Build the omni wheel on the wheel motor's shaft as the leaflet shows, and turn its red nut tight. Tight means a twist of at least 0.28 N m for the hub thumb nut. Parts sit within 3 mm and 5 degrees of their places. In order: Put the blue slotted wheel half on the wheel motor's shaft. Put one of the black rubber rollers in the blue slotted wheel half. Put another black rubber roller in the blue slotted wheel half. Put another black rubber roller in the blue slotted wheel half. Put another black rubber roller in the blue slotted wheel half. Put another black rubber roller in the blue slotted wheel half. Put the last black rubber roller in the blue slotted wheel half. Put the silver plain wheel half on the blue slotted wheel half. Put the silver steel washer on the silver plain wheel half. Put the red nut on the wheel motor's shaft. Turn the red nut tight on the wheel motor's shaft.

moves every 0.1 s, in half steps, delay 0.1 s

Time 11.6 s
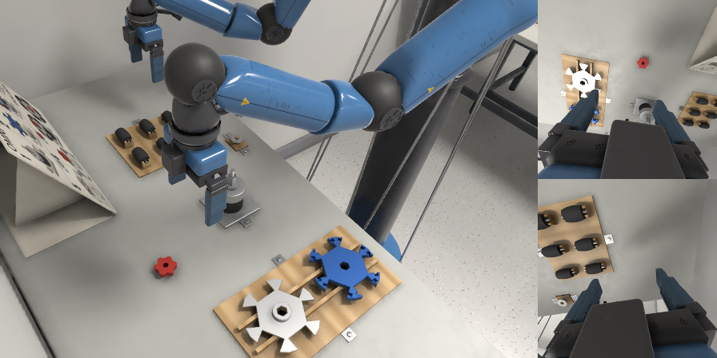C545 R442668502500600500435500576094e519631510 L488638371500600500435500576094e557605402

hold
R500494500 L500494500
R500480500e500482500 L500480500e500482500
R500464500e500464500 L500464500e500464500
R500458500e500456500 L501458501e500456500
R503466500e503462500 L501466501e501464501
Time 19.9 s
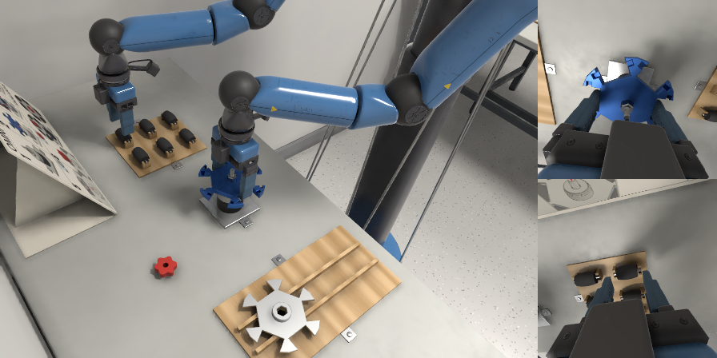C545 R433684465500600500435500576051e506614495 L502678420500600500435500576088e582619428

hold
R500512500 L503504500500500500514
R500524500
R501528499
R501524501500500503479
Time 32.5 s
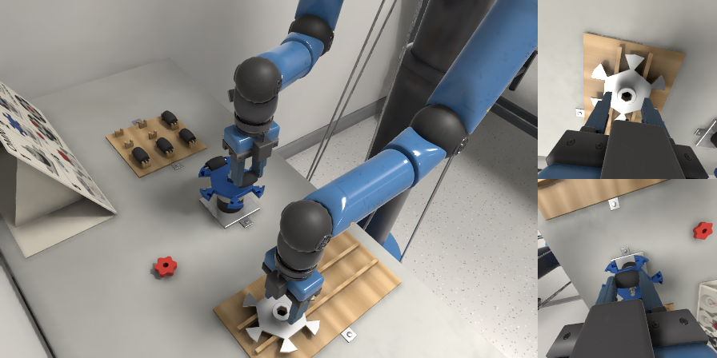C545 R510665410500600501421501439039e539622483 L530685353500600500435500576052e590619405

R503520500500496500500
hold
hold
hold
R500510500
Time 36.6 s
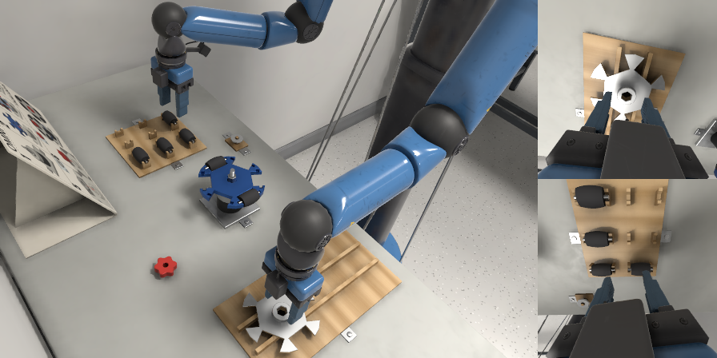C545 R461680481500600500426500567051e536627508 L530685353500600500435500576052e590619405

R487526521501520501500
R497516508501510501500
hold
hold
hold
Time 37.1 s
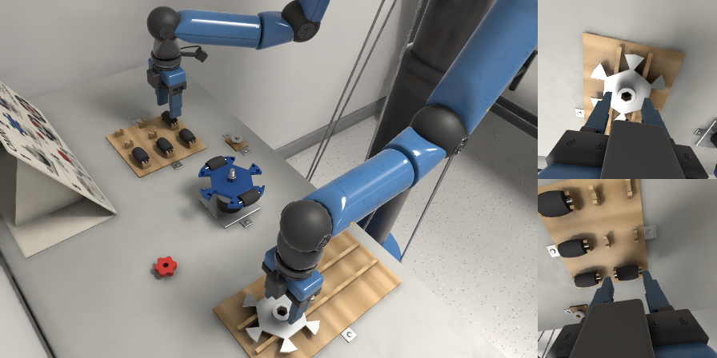C545 R458684485500600500435500576051e535626509 L530685353500600500435500576052e590619405

R500510500
R500524503
R498528504
R499524501500500500479
R500514500
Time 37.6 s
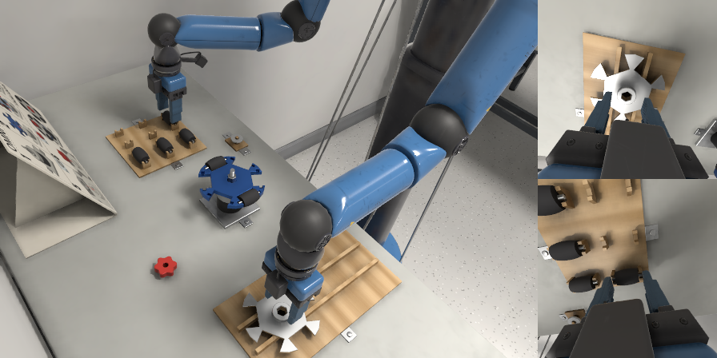C545 R458690486500600500435500576051e534626509 L530685353500600500435500576052e590619405

hold
hold
hold
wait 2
R500484500500502500500
R502466496500504500500
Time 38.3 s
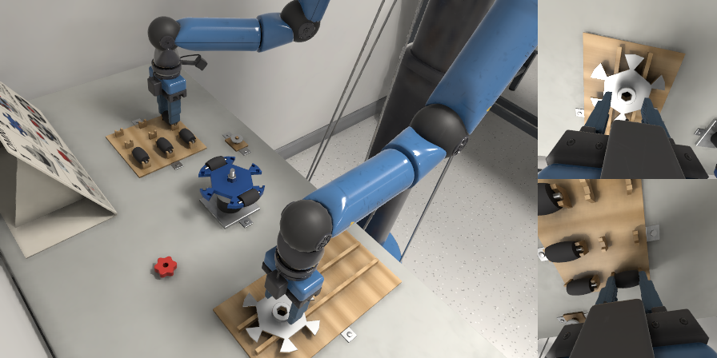C545 R458690486500600500435500576039e534626509 L530685353500600500435500576052e590619405

R509446480500510500500
R518436461500514500500
R529444434500516500500
R538460415500518500500
R541470406499518499500
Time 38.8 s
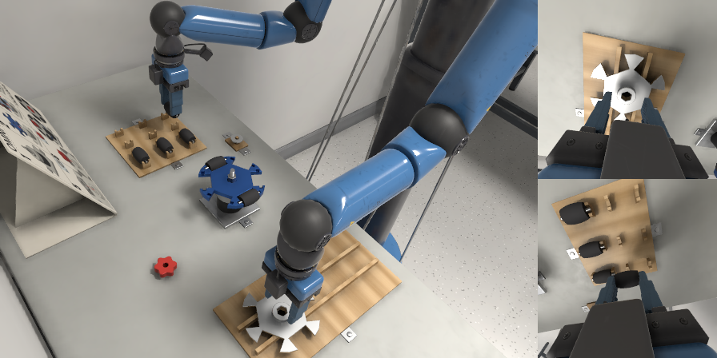C545 R463676475499600500445499583039e536626506 L530685353500600500435500576052e590619405

R539472405499518499500
R538472406499520499500
R538470406499520499500
R538472403499518499500
R539478402500518500500
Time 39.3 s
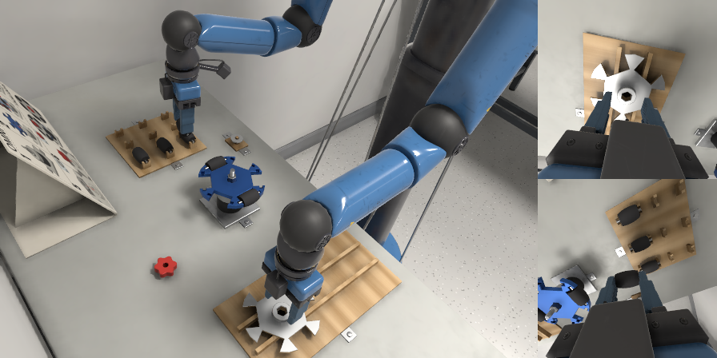C545 R474668449500600500461500592039e533625498 L530685353500600500435500576052e590619405

R539486402500518500500
R539492405499518499500
R536500408497518500500
R532506417497518500500
R523516445499514499500
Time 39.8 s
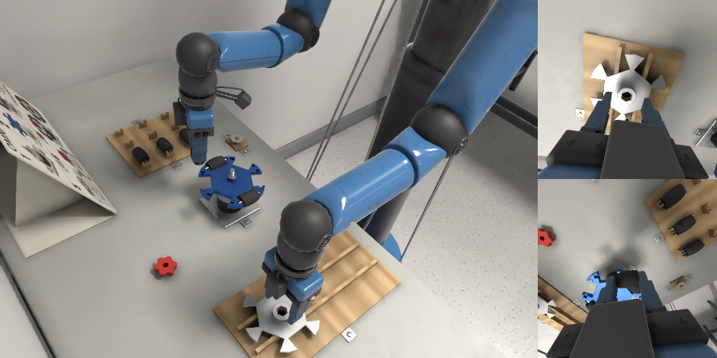C545 R484666425500600501475499597039e531622488 L530685353500600500435500576052e590619405

R512524475499508499500
R503518492
hold
hold
hold
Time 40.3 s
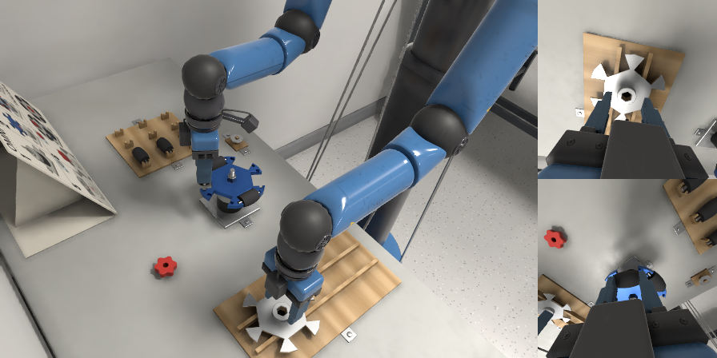C545 R487670417500600500482500598039e531620484 L530685353500600500435500576052e590619405

R501510501501500501500
R501520501
R501524501
R500522503500500500514
R500514500500500500512
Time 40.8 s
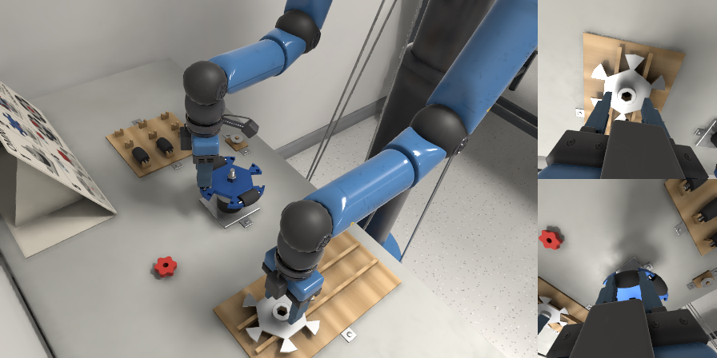C545 R487673418500600501482499598039e531621484 L530685353500600500435500576052e590619405

R500504500
R500500500
hold
hold
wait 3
R500486500
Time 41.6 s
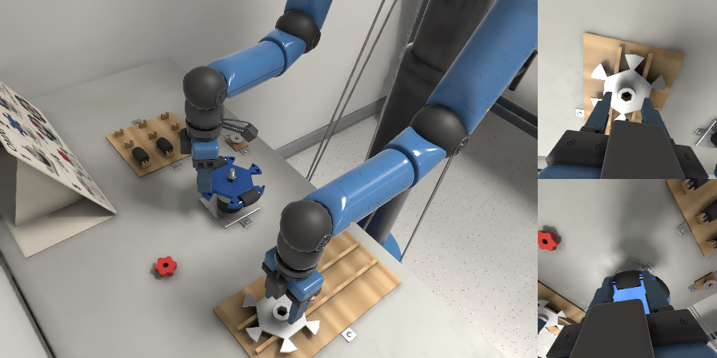C545 R487675418500600501482499598051e531621484 L530685353500600500435500576052e590619405

R497474503500498500500
R474478519500490500500
R451494538500482500500
R434506552500478500500
R428516557500474500500
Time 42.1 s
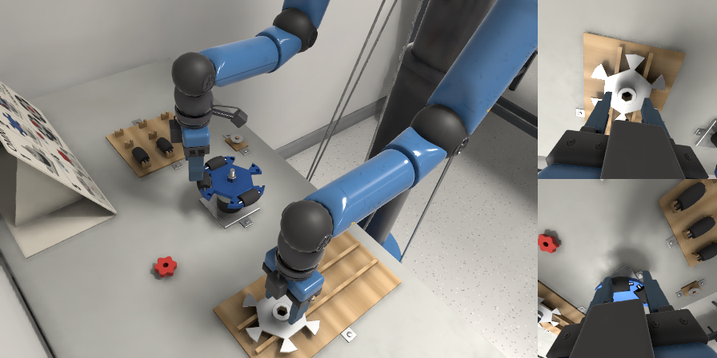C545 R480672423500600500473500596051e529621485 L530685353500600500435500576052e590619405

R425520560500474500500
R423522562500474500500
R425520560500474500500
R428520557499474501500
R431520555500474503500
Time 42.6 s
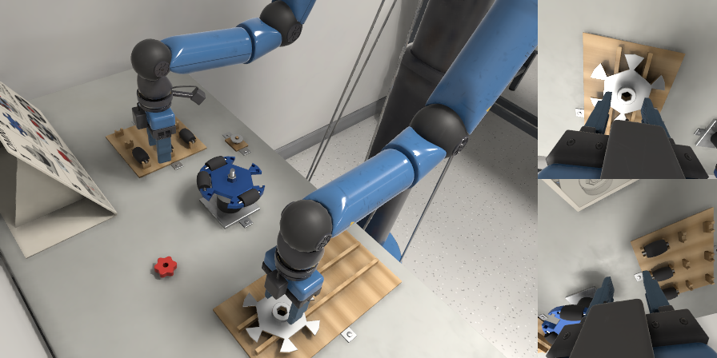C545 R459678439501600500450501587051e522620489 L530685353500600500435500576052e590619405

R438522548501476501500
R458524531500482500500
R480524516500488500500
R494516506501494501500
hold
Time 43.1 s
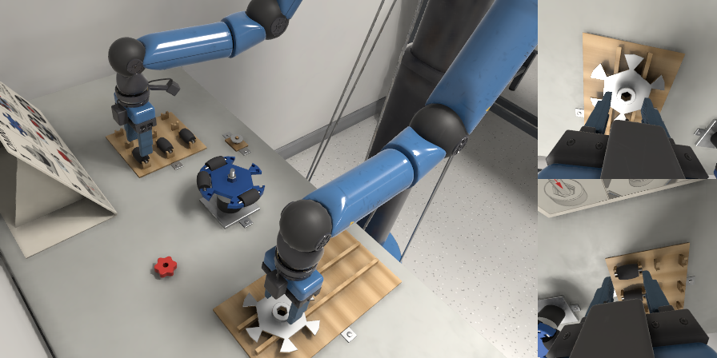C545 R447684448501600500436500577051e514617491 L530685353500600500435500576052e590619405

hold
hold
R501512501
R500524503
R500524503
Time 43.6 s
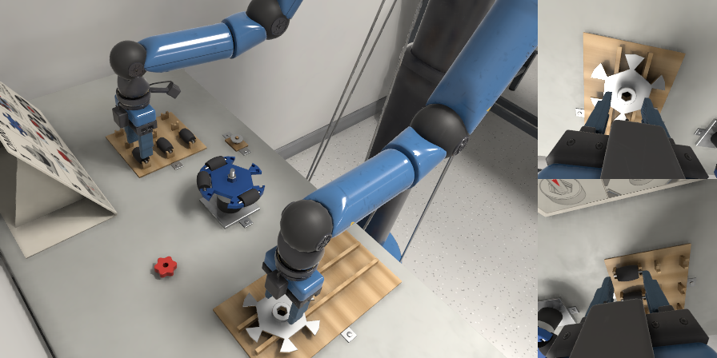C545 R447686448500600500436500577051e514617491 L530685353500600500435500576052e590619405

R501518501499498501479
R501512499
R501506499500500500500
hold
hold
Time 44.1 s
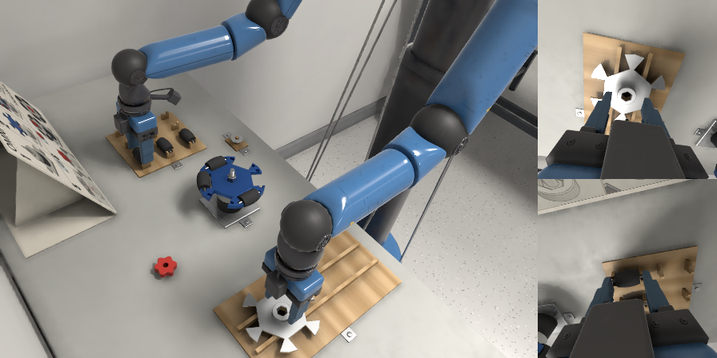C545 R447690448500600500435500576045e514617490 L530685353500600500435500576052e590619405

hold
hold
hold
R500484500500502500500
R504466499500504500500
R517444495500508500500
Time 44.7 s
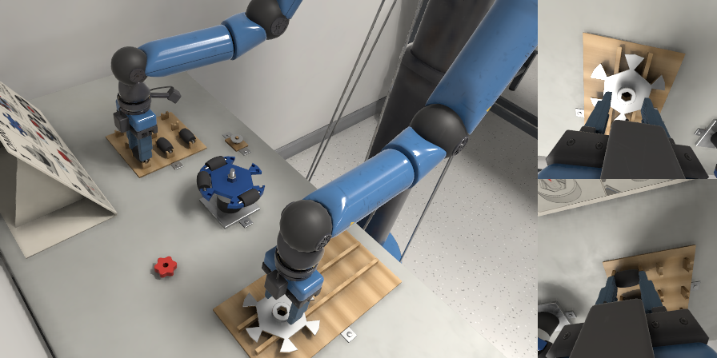C545 R447687448500600500436500577039e515617491 L530685353500600500435500576052e590619405

R534428487500512500500
R559428478500514500500
R574436471501516499500
R580444468500518497500
R582450467500518497500
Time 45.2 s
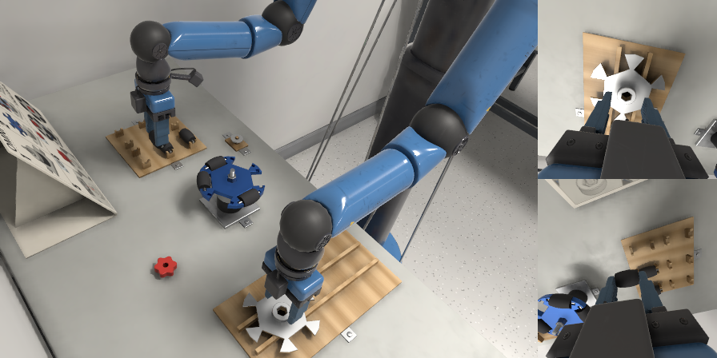C545 R463669442499600500448500585039e525621492 L530685353500600500435500576052e590619405

R584454467501518499500
R587458467500518500500
R593474467499518499500
R596488467500518497500
R599498464501518499500
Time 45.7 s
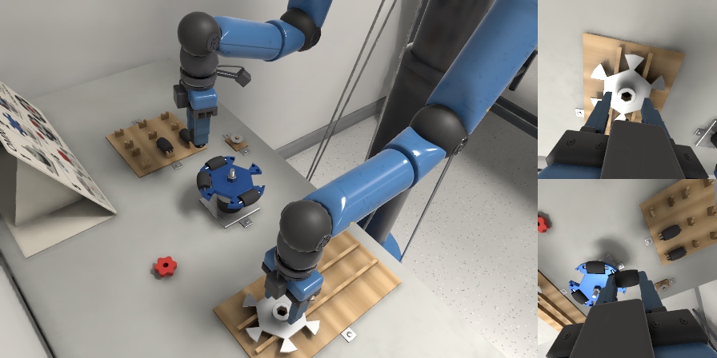C545 R487660434499600500463500593039e535624494 L530685353500600500435500576052e590619405

R603502463500518500500
R600506463499516499500
R593510464499516499500
R577522468499516499500
R560536476499512499500
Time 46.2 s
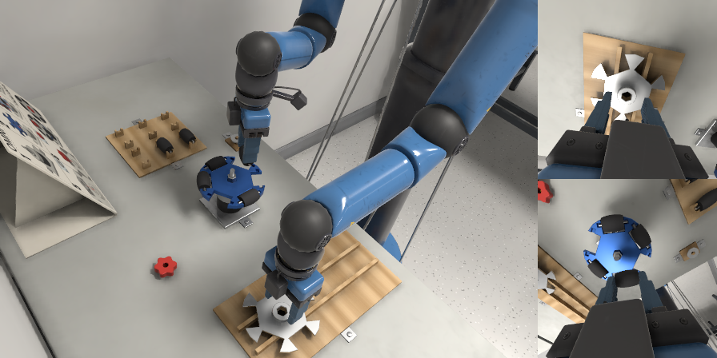C545 R511661425499600500477500597039e542626495 L530685353500600500435500576052e590619405

R534540490500508497500
R514532498
R503518500
R500506500
hold
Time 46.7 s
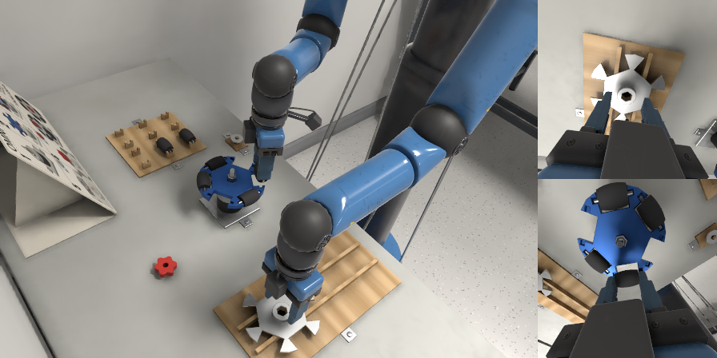C545 R517669423500600500482500598039e544626496 L530685353500600500435500576052e590619405

hold
R499510501
R497520503
R498524504
R501522501499500501514
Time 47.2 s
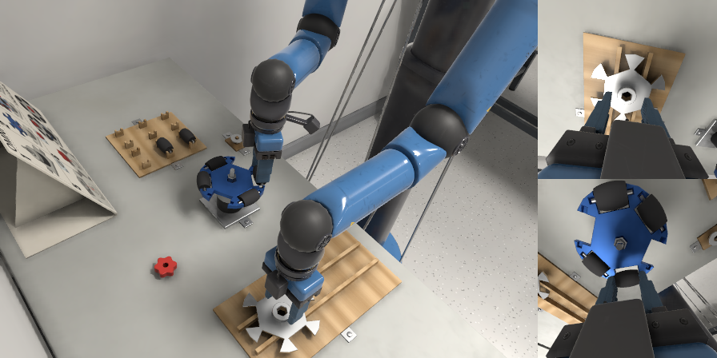C545 R517673423500600500482500598039e545626497 L530685353500600500435500576052e590619405

R501516501500500503512
R500506500
hold
hold
hold
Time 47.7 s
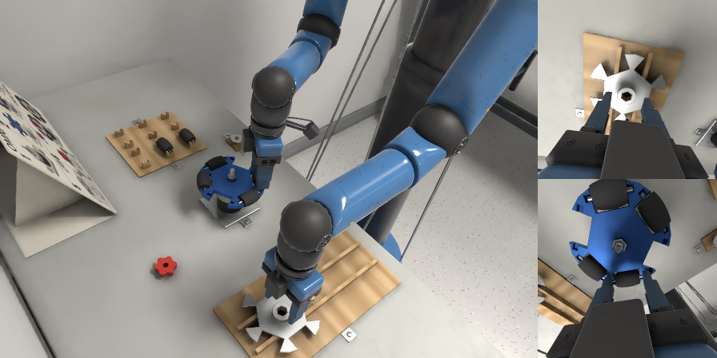C545 R517675423499600500482500598051e545626498 L530685353500600500435500576052e590619405

R500500500
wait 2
R500486500
R497470503
R480456514500496500500
R458454526501490499500
R435468539501484499500
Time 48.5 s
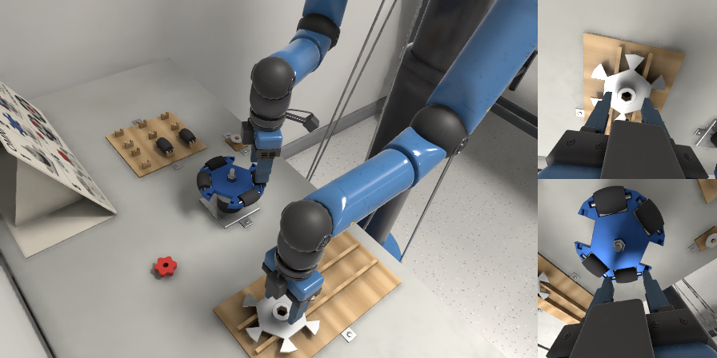C545 R515670424499600500480500598051e544626497 L530685353500600500435500576052e590619405

R421488550500482500500
R419498554500482500500
R421502556500480500500
R421504553500480500500
R418508550501480501500
